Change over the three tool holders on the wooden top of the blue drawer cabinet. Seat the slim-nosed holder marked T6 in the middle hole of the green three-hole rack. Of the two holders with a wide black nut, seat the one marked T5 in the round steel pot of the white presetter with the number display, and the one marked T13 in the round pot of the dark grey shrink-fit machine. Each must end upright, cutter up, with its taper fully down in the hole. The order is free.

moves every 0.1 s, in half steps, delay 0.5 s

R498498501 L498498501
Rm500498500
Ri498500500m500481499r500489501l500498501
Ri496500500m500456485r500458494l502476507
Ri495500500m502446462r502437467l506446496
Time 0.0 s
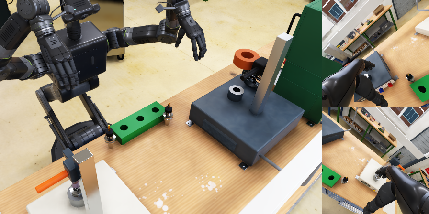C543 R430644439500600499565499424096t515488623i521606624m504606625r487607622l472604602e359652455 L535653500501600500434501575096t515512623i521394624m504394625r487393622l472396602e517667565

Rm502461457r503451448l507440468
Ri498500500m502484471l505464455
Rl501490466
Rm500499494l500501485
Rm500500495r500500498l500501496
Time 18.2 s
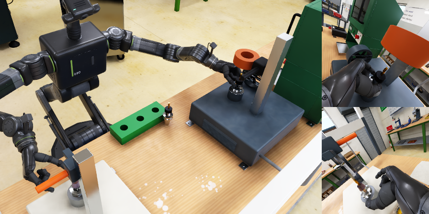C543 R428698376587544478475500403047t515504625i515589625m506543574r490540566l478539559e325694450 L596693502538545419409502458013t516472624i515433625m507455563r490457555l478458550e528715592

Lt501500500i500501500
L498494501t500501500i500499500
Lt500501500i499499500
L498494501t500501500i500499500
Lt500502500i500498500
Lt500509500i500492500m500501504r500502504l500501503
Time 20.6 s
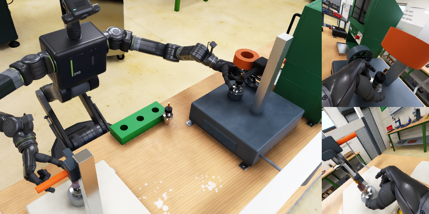C543 R429698375587544478475501403046t515505625i515588626m506543574r490540566l478539559e327694449 L596692504538545419409502458045t516495625i515412626m507457574r490460566l479461559e528715595

R519500497t500503500i500497500 L487486527
R507498499t500503500
Rt500499500 L497496503
Rt501509499i501490499m500500498r500500499l501500499
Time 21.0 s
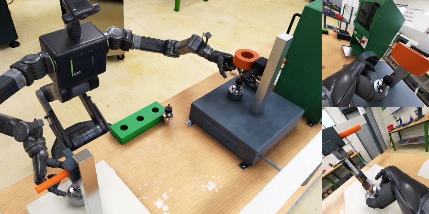C543 R439701372587544478476501403040t515509625i515584626m507543574r490540566l478539559e336695446 L590686517538545419409502459045t516495625i515412626m507457574r490460566l479461559e528713607

Rt500501500i500498500m501500500r500500501l501500500
Rt500504500i500495500m500500501r500500501
Rt499504500i499496500m500500501l500500501
hold
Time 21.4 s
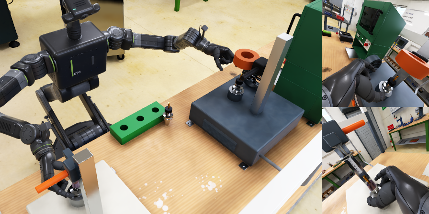C543 R443702371587544478475500403034t515513625i515580626m506543574r490540566l478539559e338694445 L588684522538545419409502459045t516495625i515412626m507457574r490460566l479461559e527712611

Rt500505500i500495500
Rt500505500i500495500
Rt500505500i500495500
Rt500505500i500494500
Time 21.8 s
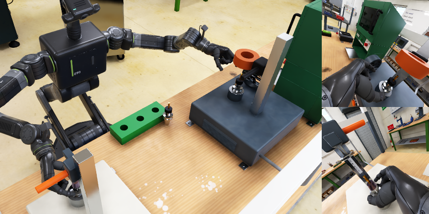C543 R443702371587544478475500403027t515517625i516574626m506543574r490540566l479539559e338694445 L588684522538545419409502459045t516495625i515412626m507457574r490460566l479461559e527712611

Rt500505500i500494500
Rt500505500i500494500
Rt500507499i501492498r500500499
R498498501t502523492i504477490m500500497r500500497l500500498
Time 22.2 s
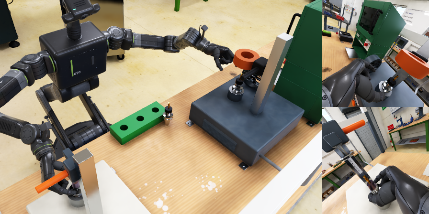C543 R443702371587544478475500403018t515523625i515568626m506543574r490540566l479539560e338694445 L588684522538545419409502459045t516495625i515412626m507457574r490460566l479461559e527712611

Rt504537483i507464481
Rt505541480i508462478m500500497r500500497l501500497
Rt505541480i508461478m500500497r500500497
Rm500500497r500500497l501501497
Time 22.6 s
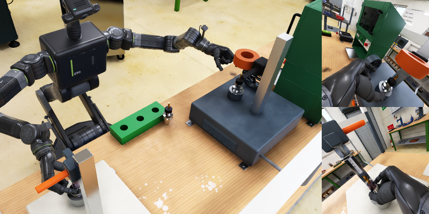C543 R443702371587544478475500403012t515527625i515563626m506543574r490540566l479539560e338694445 L588684522538545419409502459045t516495625i515412626m507457574r490460566l479461559e527712611

Ri508461477m500500497r500500497
Ri508460477m500500497r500500497l500500498
Rm500500497l500500498
Rm500500497r500501497l500500498
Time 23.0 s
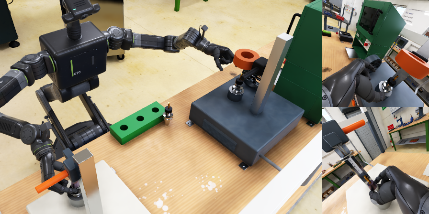C543 R443702371587544478475500403008t515530624i516561625m506544571r490540563l479539557e338694445 L588684522538545419409502459045t516495625i515412626m507457574r490460566l479461559e527712611

hold
R497498500m500501498l500501498
Rm500501498r499501499l500501499
R496498501
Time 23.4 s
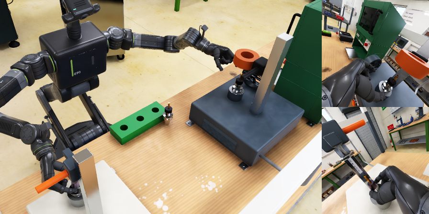C543 R443702371587544478475500403008t515530624i516562625m506544567r491540559l479540554e338694445 L588684522538545419409502459045t516495625i515412626m507457574r490460566l479461559e527712611

hold
Rr500502499l500501499
hold
hold
R497492500
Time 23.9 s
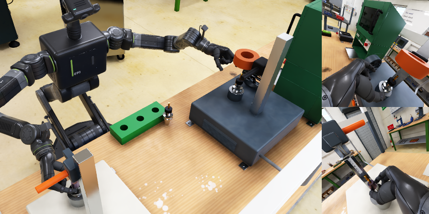C543 R443702371587544478475501403008t515530624i516562625m506545563r490542557l479541551e338694445 L588684522538545419409502459045t516495625i515412626m507457574r490460566l479461559e527712611

R497484500
R498466501
R498448504
R498440504
R498444504
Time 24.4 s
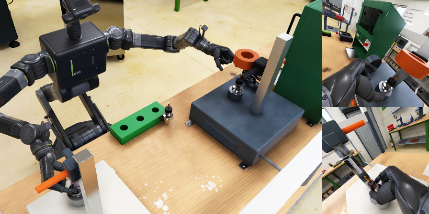C543 R442702371587545478475501403008t515530624i516562625m506545563r490543556l478542550e338694445 L588684522538545419409502459045t516495625i515412626m507457574r490460566l479461559e527712611

R498456501
R498470501
R498484501
hold
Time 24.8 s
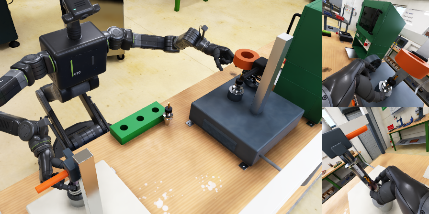C543 R442694371587544478475501403008t514530624i516562625m506545563r490543556l478542550e339692445 L588684522538545419409502459045t516495625i515412626m507457574r490460566l479461559e527712611

hold
hold
hold
Rt509539480
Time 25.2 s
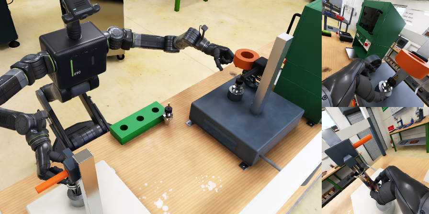C543 R442689371587544478475501403008t513530624i516562625m506545563r490543556l478542550e340690445 L588684522538545419409502459045t516495625i515412626m507457574r490460566l479461559e527712611

R500496503
hold
hold
hold
R502496514500498500500
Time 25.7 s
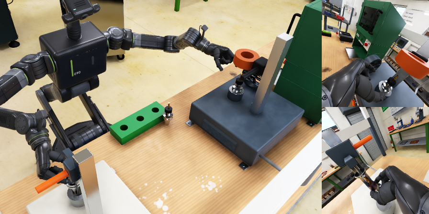C543 R442689371587544478475500403008t513530624i516562625m506545563r490543556l478542550e340690445 L588684522538545419409502459045t516495625i515412626m507457574r490460566l479461559e527712611

R507498526500494500500
R517500546500488500500 L498498504
R524504564500482500500
R531504584501476502500e486498505
R536504596501472502500e490496504
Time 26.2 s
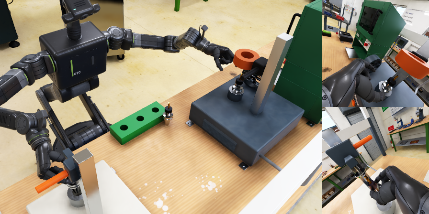C543 R443689371587544478475500403008t514531624i516562625m506545563r490543556l478542550e340690445 L588684522538545419409502459045t516495625i515412626m507457574r490460566l479461559e527712611

R540504603501470502500e490498504
R538504605500470500500e494498502
R537504603500470500500
R538504605501470502500
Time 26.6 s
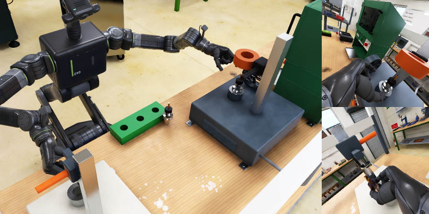C543 R447690381588545486484501401008t514531624i516562625m506545563r490543556l478542550e338691445 L588684522538545419409502459045t516495625i515412626m507457574r490460566l479461559e527712611

R541506605501470502500
R543506603501470502500
R541504602501470502500
R543504603501470502500
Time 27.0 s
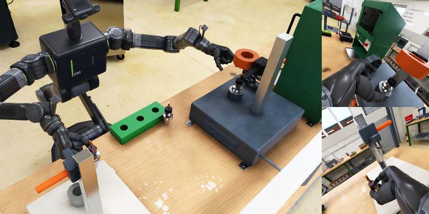C543 R455691402589545504504501400008t514531624i516562625m506545563r490543556l478542550e336690446 L588684522538545419409502459045t516495625i515412626m507457574r490460566l479461559e527712611

R541508605500470500500e530494492
R541510602500470500500
R541508602501470502500
R541506602501470502500
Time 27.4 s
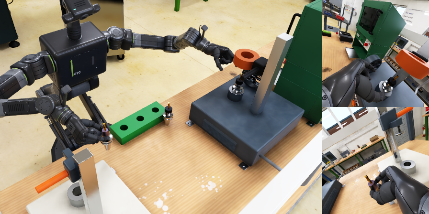C543 R463693423586546522524502403008t515531624i516562625m506545563r490543556l478542550e339691445 L588684522538545419409502459045t516495625i515412626m507457574r490460566l479461559e527712611

R541506602501470502500
R542510596500474500500e554496492
R540516582500480500500
R538526568500484500500
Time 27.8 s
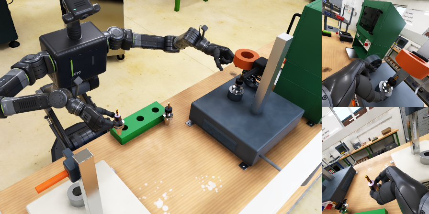C543 R472696444579547539543502410008t515531624i516562625m506545563r490543556l478542550e346690443 L588684522538545419409502459045t516495625i515412626m507457574r490460566l479461559e527712611

R534534550500488500500
R529536536
R521528524500498500500t508538481
R513520518
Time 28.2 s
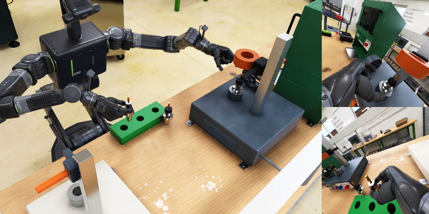C543 R481698464570547554559503419007t515531624i516562625m506545563r490543556l478542550e357690441 L588684522538545419409502459045t516495625i515412626m507457574r490460566l479461559e527712611

R505508509
hold
hold
hold
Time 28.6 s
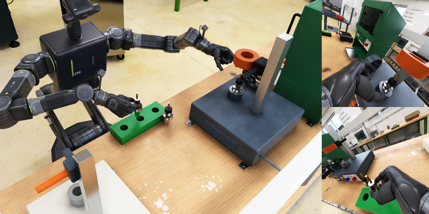C543 R488705474566547558565504424007t515531624i516562625m506545563r490543556l478542550e365694441 L588684522538545419409502459045t516495625i515412626m507457574r490460566l479461559e527712611

hold
hold
R495496497
hold
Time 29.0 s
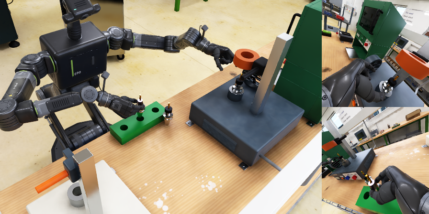C543 R489707476566547558565504424008t516531624i516562625m506545563r490543556l478542550e366695441 L588684522538545419409502459045t516495625i515412626m507457574r490460566l479461559e527712611

hold
R496496501500498500500
hold
R497496500
R498498501497498500500
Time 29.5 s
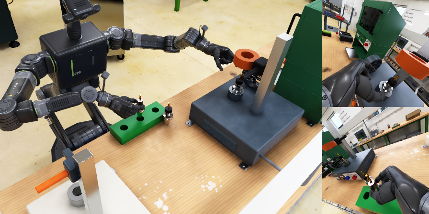C543 R489707475566547558565504424008t516531624i516562625m506545563r490543556l478542550e366695441 L588684522538545419409502459045t516495625i515412626m507457574r490460566l479461559e527712611

R500502503492496497500
R498506504488494495500
R498506504490496495500
R497502503496498498500
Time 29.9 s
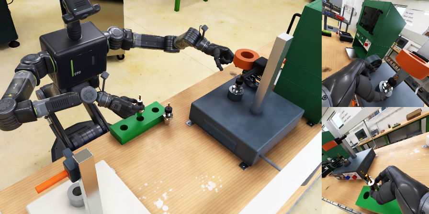C543 R489707475565547559565504424008t516531624i516562625m506545563r490543556l478542550e366694441 L588684522538545419409502459045t516495625i515412626m507457574r490460566l479461559e527712611

R496500501
R496502501
R497502500
hold
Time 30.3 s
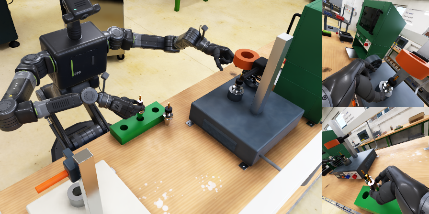C543 R489709476565550558568498426008t517531624i516562625m506545563r490543556l478542550e366695441 L588684522538545419409502459045t516495625i515412626m507457574r490460566l479461559e527712611

R497500500
R496502501
R496506501
R497506500
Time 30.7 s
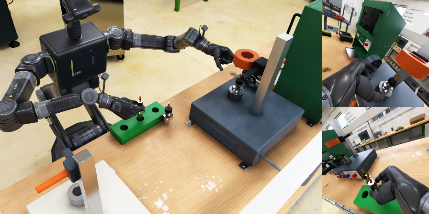C543 R489710476565550558568497426008t517531624i516562625m506545563r490543556l478542550e366696441 L588684522538545419409502459045t516495625i515412626m507457574r490460566l479461559e527712611

R497508500t505538481
R497508500
R496510501
R496510501
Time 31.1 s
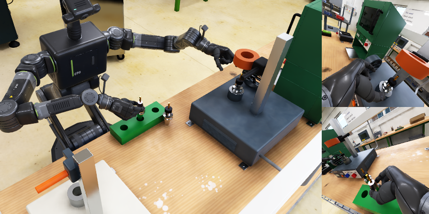C543 R489711476565550558568498426008t517531624i516562625m506545563r490543556l478542550e366697441 L588684522538545419409502459045t516495625i515412626m507457574r490460566l479461559e527712611

R496508501e500502500
R497506500
R497508500
R497508500
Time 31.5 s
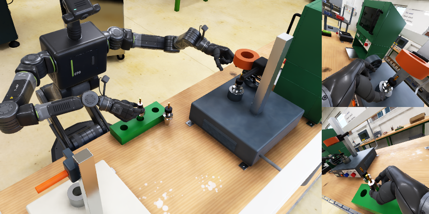C543 R489714476565550558568498426008t516531624i516562625m506545563r490543556l478542550e366699441 L588684522538545419409502459045t516495625i515412626m507457574r490460566l479461559e527712611

R496510501
R497508503
R498508501
R497506500
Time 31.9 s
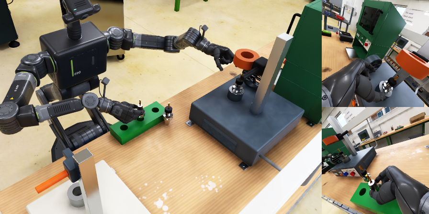C543 R489716476565550558568497426008t516531624i516562625m506545563r490543556l478542550e366700441 L588684522538545419409502459045t516495625i515412626m507457574r490460566l479461559e527712611

R497508500
R496506501
hold
R497496500
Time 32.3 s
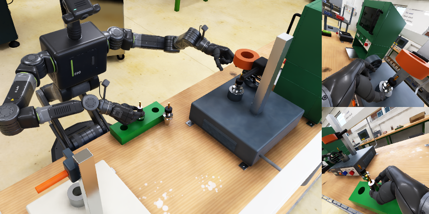C543 R489718476565550558568498426008t516531624i516562625m506545563r490543556l478542550e366701441 L588684522538545419409502459045t516495625i515412626m507457574r490460566l479461559e527712611

hold
hold
hold
hold
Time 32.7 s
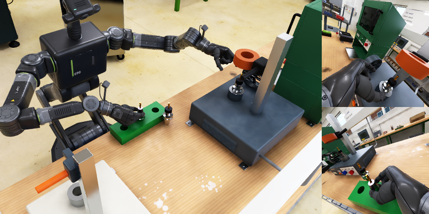C543 R489720476565550558568497426007t516531624i516562625m506545563r490543556l478542550e366702441 L588684522538545419409502459045t516495625i515412626m507457574r490460566l479461559e527712611

Rt504538481i508460476
Rt502528489i505470486
Rt500509498i501491497
R497494500t501500500i500501500
Rt501499500i500501500
Rt501499500i500501500
R497496500t500498500i500502500
Rt500494500i500506500m500500502r500499502l500499501
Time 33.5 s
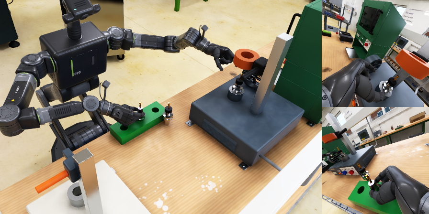C543 R489719476565550558568498426008t516530624i516562625m506545563r490543556l478542550e366702441 L588684522538545419409502459045t516495625i515412626m507457574r490460566l479461559e527712611

Rt499490500i499511500m500499506r500498504l500499503
Rt499486500i499515500m500498507r500497505l501498506
Rt499485500i499516500m500499507r500499506l500499504
R496498501t500488500i500512500m500500505
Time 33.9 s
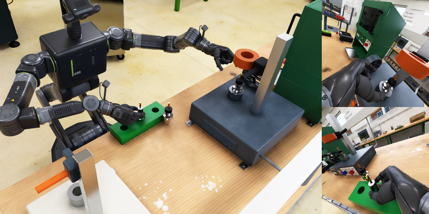C543 R490719476565550558568497426012t516528624i516564626m506545563r490543556l478542550e366702441 L588684522538545419409502459045t516495625i515412626m507457574r490460566l479461559e527712611

Rt500493500r500501503l500500502
Rm500500502r500500502
Rm500500501
R493496495r500499501l501500502
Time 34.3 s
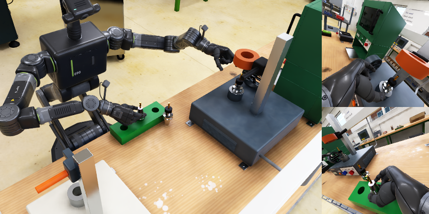C543 R489719476565550558568497426030t515516624i515578626m506543569r490541560l478540555e366702441 L588684522538545419409502459045t516495625i515412626m507457574r490460566l479461559e527712611

R485494489r500499501
R469488474500498500500
R455484457500496500500i500501500r500500501l500499501
R465482451502492499500e457450503
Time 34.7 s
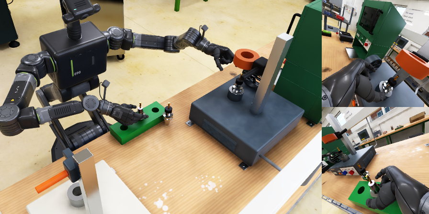C543 R489719476565550558568498426044t515506624i515587626m506543574r490541565l478540557e366702441 L588684522538545419409502459045t516495625i515412626m507457574r490460566l479461559e527712611

R497484454502486499500
R527484458502484499500e524460500
R542484457503484500500t500499500e543508497
R565484456504480499500e572562498
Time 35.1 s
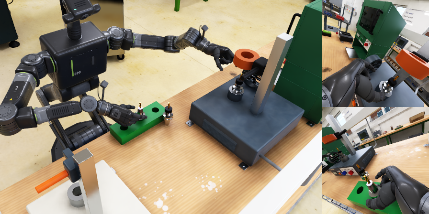C543 R486718473564550558568498427045t515506624i515588626m506543574r490540566l479540559e360699441 L588684522538545419409502459045t516495625i515412626m507457574r490460566l479461559e527712611

R588484458506474498500t500499500e609580506
R598490472506472498500e629568517
R595500494506476498500e627546527
R574514520504484499500
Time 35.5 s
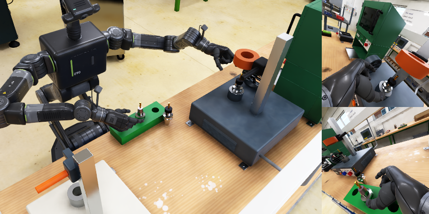C543 R486715464559549564574498433045t515506624i515588626m506543574r490540566l479539560e361692441 L588684522538545419409502459045t516495625i515412626m507457574r490460566l479461559e527712611

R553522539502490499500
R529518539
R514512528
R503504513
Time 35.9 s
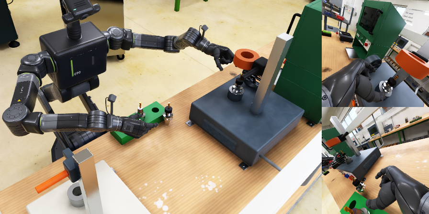C543 R503713457547546575585500447046t515505624i515588626m506543574r490540566l479539560e384705444 L588684522538545419409502459045t516495625i515412626m507457574r490460566l479461559e527712611

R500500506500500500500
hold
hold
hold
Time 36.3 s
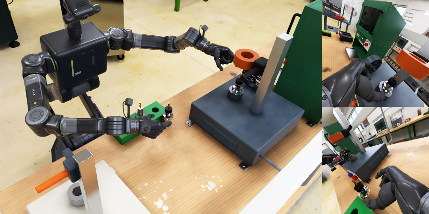C543 R513717464542544579588501453046t515505624i515588626m506543574r490540566l479539560e393708447 L588684523538545419409502459045t516495625i515412626m507457574r490460566l479461559e527712611

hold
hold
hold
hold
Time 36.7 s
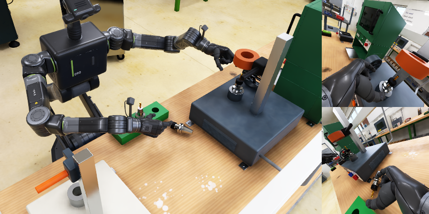C543 R514717465542544579588501453046t515505624i515588626m506543574r490540566l479539560e393708447 L588684522538545419409502459045t516495625i515412626m507457574r490460566l479461559e527712611

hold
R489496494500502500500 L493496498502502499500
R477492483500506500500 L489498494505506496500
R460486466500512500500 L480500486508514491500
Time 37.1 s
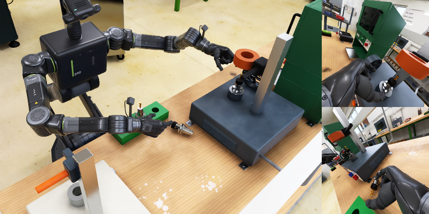C543 R514717465542545579588501453046t515505624i515588626m506543574r490540566l479539560e393708447 L588684522538545419409502459045t516495625i515412626m507457574r490460566l479461559e527712611

R444482451500518500500 L473502478512518487500
R429478434500524500500 L466500471514524482500t500492500i501507500m500500499r500500499l500499499
R418476425499528498500e406470481 L463500466517528480500t499498500i500501500m500500501r499500500l500499500
R415474421499530498500e405466485 L463502466518530479500t500490500i501509500m500500499r500500498l500500499
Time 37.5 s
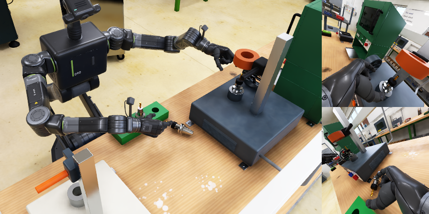C543 R513717464543545579588501452046t515505624i515588626m506543574r490540566l479539560e391708446 L587684522537545419408503460045t516495625i515412626m507457574r490460566l479461559e527712611

R416472425500530500500e408466493 L463504466520530480500t500504500i500496500m500500501r500500501l500500501
R416472425503530500500e415470497 L461506465520530480500r500500501
R418470425500528500500e418472503 L461500465517530480500r500500501
R425476430500524500500e433478506 L461502465517530480500
